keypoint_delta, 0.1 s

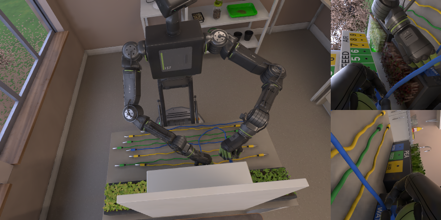R 120 1003 263, 16 76 -63, 99 -14 8, 0, tips 18 37 105, 19 53 107, 6 44 63, -10 41 57, -22 41 51. L 209 827 261, 4 77 -64, 100 0 6, 0, tips 19 -40 105, 19 -56 107, 7 -44 69, -10 -40 61, -21 -40 55. Base. Camera 1035, -8 83 55, 100 10 0

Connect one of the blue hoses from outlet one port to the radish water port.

R498497488499498498499498498t503524485i505478483m500500500r499501499l500500500 L502498486500498497500498497t503478485i505521485m500500497r500500497l500500499 B500500500
